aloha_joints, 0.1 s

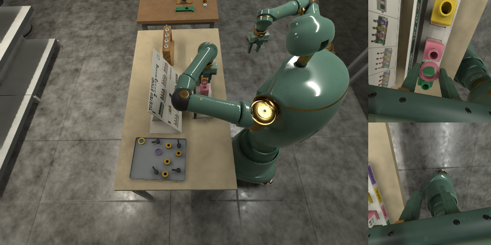R joints 104 58 -87 131 -121 115 -109, 371 -223 201, 0 0 -100, -58 -81 0, 40. L joints 108 39 -94 114 133 -109 64, 434 145 198, 0 1 -100, -71 -70 -1, 39. Torso joints 307. Base. Camera 6 709 1071, 34 -31 -89, -72 -70 -3
[1.888, 0.672, -1.642, 1.986, 2.313, -1.896, 1.121, 0.35, 1.822, 1.009, -1.526, 2.291, -2.107, 2.006, -1.901, 0.36, 0.307, 0.000, 0.000, 0.000]

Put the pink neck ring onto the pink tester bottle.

[1.866, 0.614, -1.642, 1.945, 2.281, -1.873, 1.126, 0.31, 1.822, 1.008, -1.525, 2.291, -2.106, 2.005, -1.899, 0.36, 0.307, 0.000, 0.000, 0.000]
